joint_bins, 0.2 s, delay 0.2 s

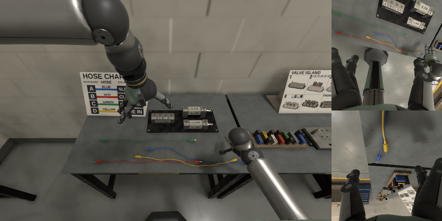R joints -7 29 -9 115 0 -102 1, 432 -400 95, 11 -45 -89, 97 23 0, 126, tips 0 -76 145, 23 103 129, 0 74 147, -23 103 129. L joints 119 27 -97 119 -75 17 -76, 462 47 410, 14 -13 -98, 17 -97 15, 126, tips 0 76 145, 23 -103 129, 0 -74 147, -23 -103 129. Torso joints 910. Base. Camera 133 -3 784, 66 -2 -75, -3 -100 0

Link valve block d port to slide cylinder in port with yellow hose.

128 128 128 128 128 128 128 255 128 128 128 128 128 128 128 128 128 128 128 128 106 126 131 128 136 94 148 255 128 128 128 128 128 128 128 128 128 128 128 128 127 128 128 128
